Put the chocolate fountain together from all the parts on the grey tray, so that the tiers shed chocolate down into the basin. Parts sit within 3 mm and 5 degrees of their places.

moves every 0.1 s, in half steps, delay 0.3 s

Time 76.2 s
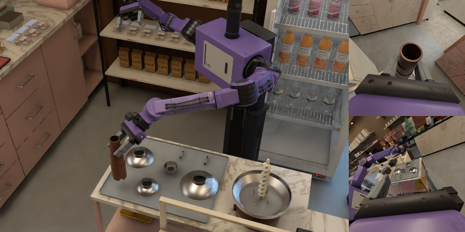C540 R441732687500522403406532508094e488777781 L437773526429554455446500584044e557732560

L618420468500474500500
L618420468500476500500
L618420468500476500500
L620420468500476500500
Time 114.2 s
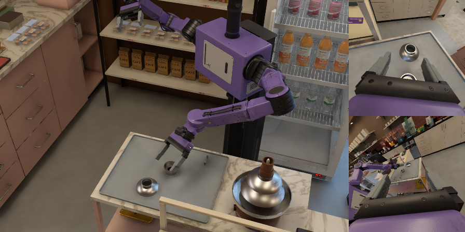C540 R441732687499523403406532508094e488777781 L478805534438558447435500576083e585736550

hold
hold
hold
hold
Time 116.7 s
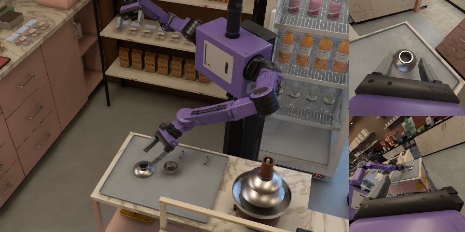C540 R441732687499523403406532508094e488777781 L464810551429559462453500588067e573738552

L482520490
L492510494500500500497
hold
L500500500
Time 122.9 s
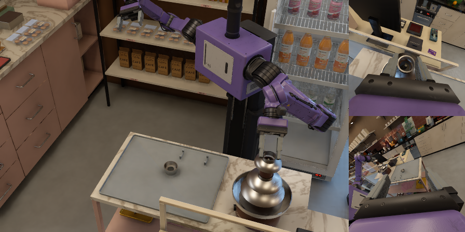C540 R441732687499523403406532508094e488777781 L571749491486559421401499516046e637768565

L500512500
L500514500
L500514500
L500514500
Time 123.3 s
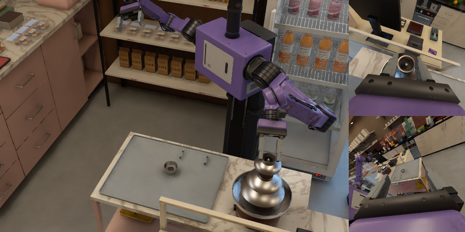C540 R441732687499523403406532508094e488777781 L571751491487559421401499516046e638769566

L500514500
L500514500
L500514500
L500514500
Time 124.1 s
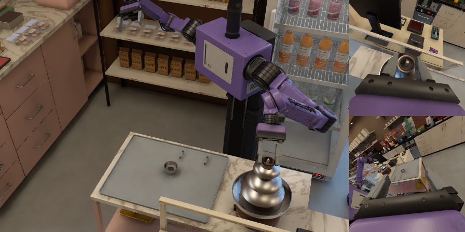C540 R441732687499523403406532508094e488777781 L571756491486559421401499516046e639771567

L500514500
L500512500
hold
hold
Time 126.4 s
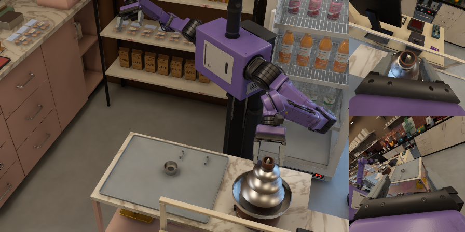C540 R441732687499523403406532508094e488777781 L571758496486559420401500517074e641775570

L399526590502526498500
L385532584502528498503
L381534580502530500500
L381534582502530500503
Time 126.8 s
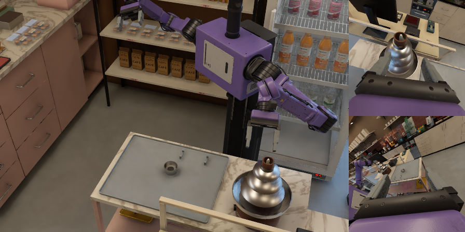C540 R442732687499522403406532508094e488777781 L566757513482559421403500522082e642775570

L381534580504530500500
L381536578504530498503
L383542574502530500500
L387550572502530500500
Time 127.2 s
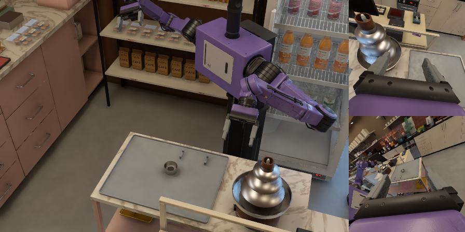C540 R441732687499523403406532508094e488777781 L544764528469560426408501540088e636765563

L393560568502532500500
L399566562502532500503
L405578551502532500500
L411586541504530500500
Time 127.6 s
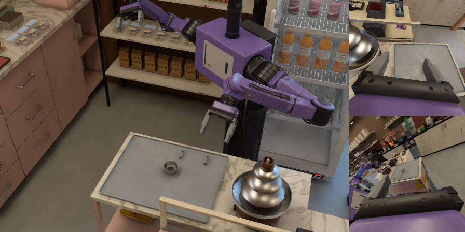C540 R441732687499523403406532508094e488777781 L525771540458561433416501554091e627749556

L420594529504530500500
L430600519502528500500
L438604513502526500500
L444604511502526500500
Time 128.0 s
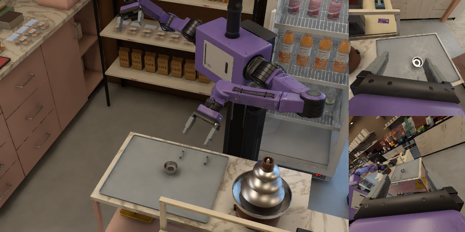C540 R441732687499523403406532508094e488777781 L511782548448561440425501566094e618741554

L450594509502524500500
L458582507502520500500
L472554504502514500500
hold
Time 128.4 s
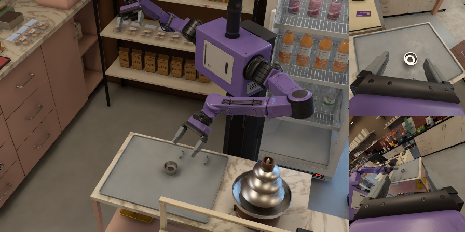C540 R441732687499523403406532508094e488777781 L499798550440562449435501576094e607739550

L496510502
hold
hold
hold
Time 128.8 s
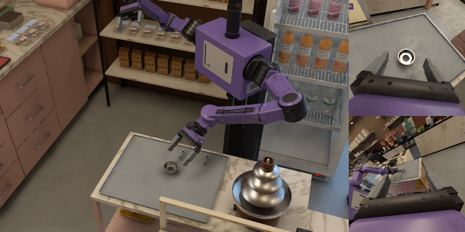C540 R441732687499523403406532508094e488777781 L494809551436563455443500582094e601741549

hold
L488514492500500500491
L478528484500500502485
L468538478
L466540477
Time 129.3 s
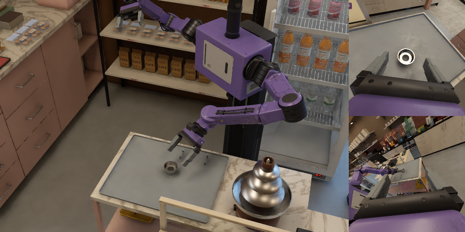C540 R441732687499523403406532508094e488777781 L493810551436563456443500582087e601741549

L468538478
L474532482
L484520488
L494510494498500500497
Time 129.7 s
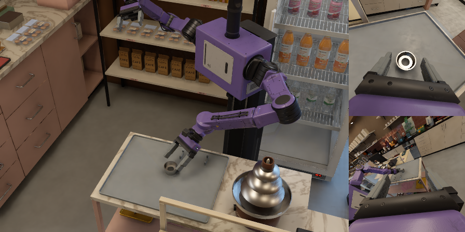C540 R441732687499523403406532508094e488777781 L488816547436562456443499582079e594743548

hold
L500500500
hold
hold
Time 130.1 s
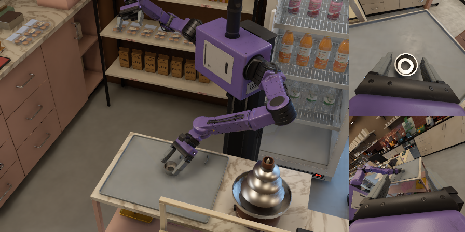C540 R441732687499523403406532508094e488777781 L486819546436562455443500582076e591744548

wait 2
L500500500500500500460
L500500500500500500460
L500500500500500500460
L500500500500500500490
L500500500500500500490
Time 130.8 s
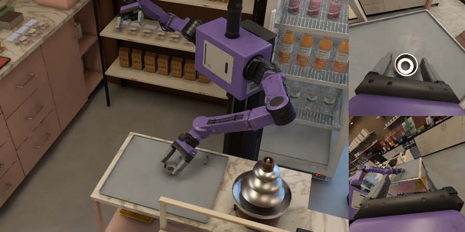C540 R441732687499523403406532508094e488777781 L486819546436562455443500582065e591744548

L500500500502500500490
hold
hold
L500500500500500500500
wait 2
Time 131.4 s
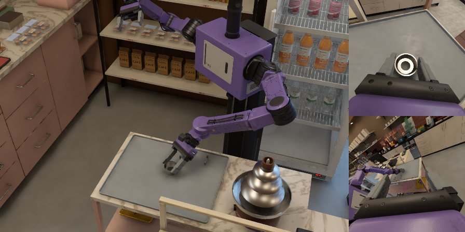C540 R441732687499523403406532508094e488777781 L486819546436562456443500582057e591744548

hold
L500474500
L504448498
L514416490500496500500
L530400482500490500500
L551394465500484500500
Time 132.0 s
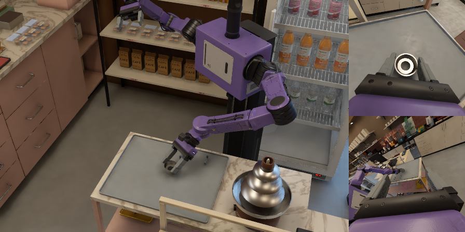C540 R441732687499523403406532508094e488777781 L486817546436562456443500582057e591744548

L569398453500478500500
L581402445500474500500
L587404443500472498500
L587404443500472498500
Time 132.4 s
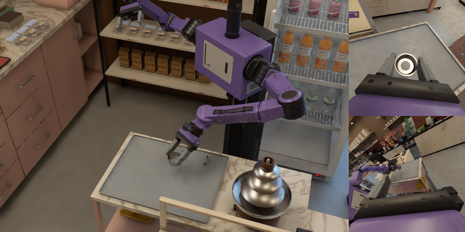C540 R441732687500522403406532508094e488777781 L493799541439562451437500578057e604738550

L587406443500472498500
L587406443500472500500
L589406443500472500500
L589406443500472500500
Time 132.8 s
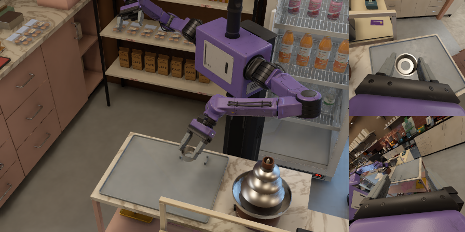C540 R441732687500522403406532508094e488777781 L507782531447562442426500567057e619742554

L591406441500472498500
L591408441500470498500
L591410441500470498500
L593414441500470500500
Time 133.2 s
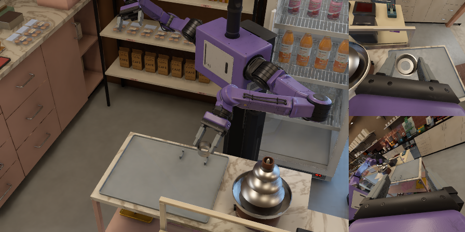C540 R441732687500522403406532508094e488777781 L522766522457562435416499555057e628749557

L595418439500472500500
L599426437500472500500
L603434434500472498500
Re500500500 L607450432500474498500e514514510
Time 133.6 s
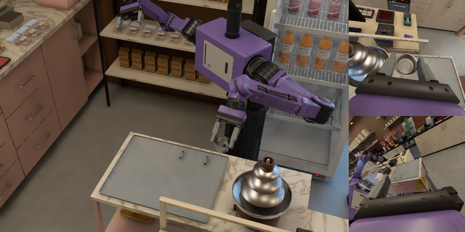C540 R441732687500522403406532508094e488777781 L537752512468562429409499541057e631753558

L609466432500474498500
L609482432500476500500
L603494434498478500500
L581514449498484500500
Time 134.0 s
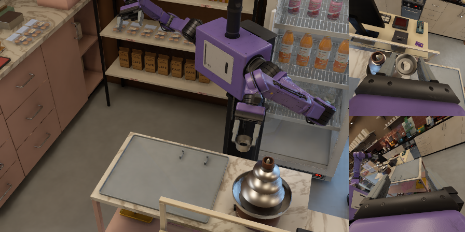C540 R441732687500523403406532508094e488777781 L555742501478563425404500527057e633756560

L555528465500488498500
L530526482
hold
hold
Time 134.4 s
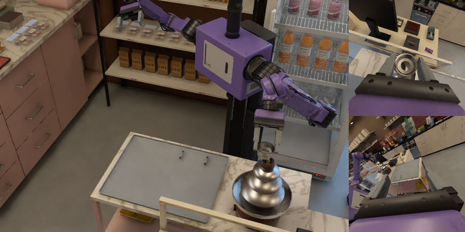C540 R441732687499523403406532508094e488777781 L569743492486562423402499518057e636762562

hold
hold
L500500500
L500504500
L500508502
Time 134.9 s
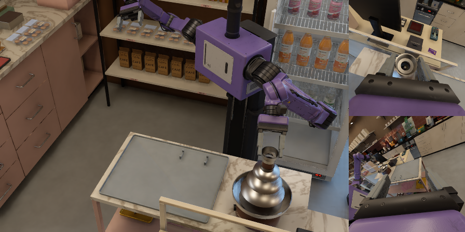C540 R441732687499523403406532508094e488777781 L571745491487563423401500516057e636763563

L500512502
L500514502
L500514500
L500514500
L500514500
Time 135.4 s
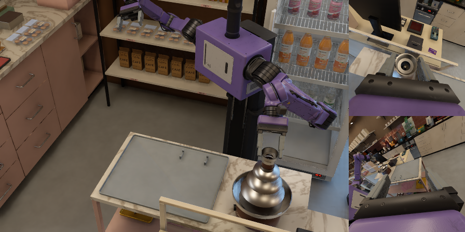C540 R441732687499523403406532508094e488777781 L571747491487562423401500516057e637764563

L500514500
L500514500
L500514500
hold
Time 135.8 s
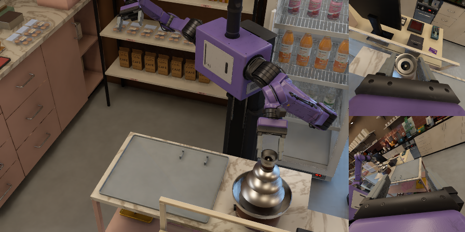C540 R441732687499523403406532508094e488777781 L571749491487563423401500516057e637765564

hold
L500506498
L500504498
L500502498
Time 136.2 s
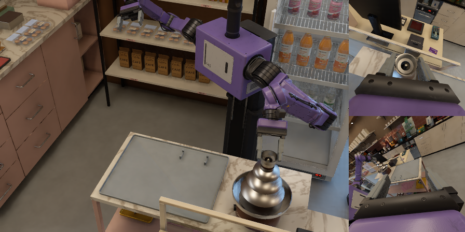C540 R441732687499522403406532508094e488777781 L571750491487562422401500516057e637766564

hold
hold
L500502500500500500528
hold
hold
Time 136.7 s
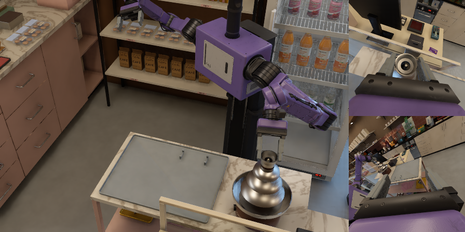C540 R441732687499523403406532508094e488777781 L571750491487562423401500516057e637766564

L500500500
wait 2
L504492526
L509484556
L515474590
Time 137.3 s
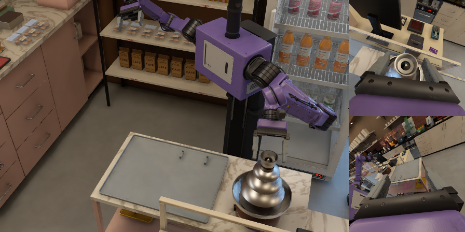C540 R441732687499523403406532508094e488777781 L571750491487562423401500516085e637766564

L518468610
L520464620
L520466620
L518470608
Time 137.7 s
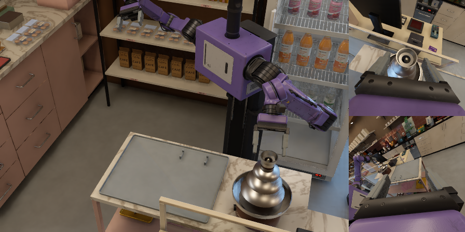C540 R441732687500523403406532508094e488777781 L572748501487562422401500516085e639768566

L513476590
L509484558
L504492530
hold
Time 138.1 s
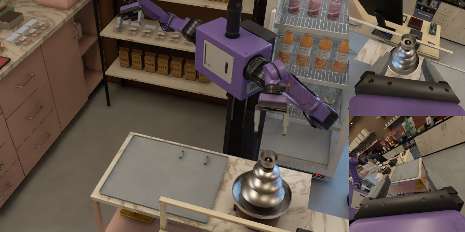C540 R441732687500523403406532508094e488777781 L575742520487561422401500516085e641768568

hold
hold
hold
hold
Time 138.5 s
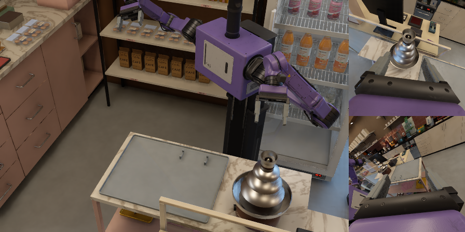C540 R441732687499523403406532508094e488777781 L576740525487562422401500516085e641767568

hold
hold
hold
hold
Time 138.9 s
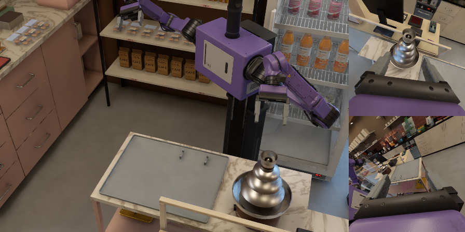C540 R441732687499523403406532508094e488777781 L576740525487562423401500516085e641767568

hold
hold
hold
hold
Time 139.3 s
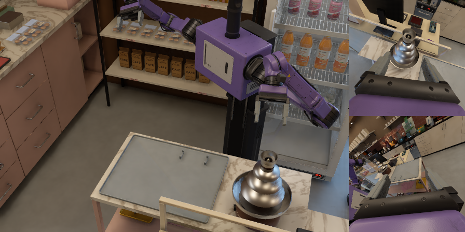C540 R441732687499523403406532508094e488777781 L576740525487562423401500516085e641767568

done
